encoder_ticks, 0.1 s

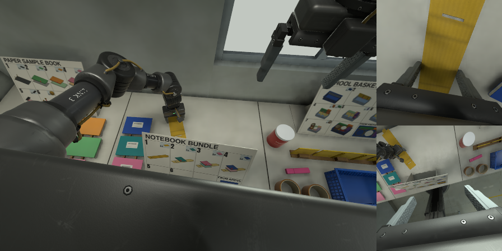R joints 133 27 -84 128 -83 45 -164, 354 -155 573, 0 0 -100, 0 -100 0, 110. L joints 71 7 -125 58 -49 2 -12, 547 150 12, 0 0 -100, -35 94 0, 79. Torso joints 867. Base. Head 9 62. Camera 114 9 783, 46 7 -88, 15 -99 0
3556,2352,1089,3507,1098,2559,185,110,2852,2122,626,2703,1493,2066,1916,79,867,0,0,2048,2145,2753

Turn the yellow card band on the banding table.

3556,2353,1089,3508,1098,2559,185,110,2852,2117,640,2706,1480,2058,1947,77,867,0,0,2048,2145,2753
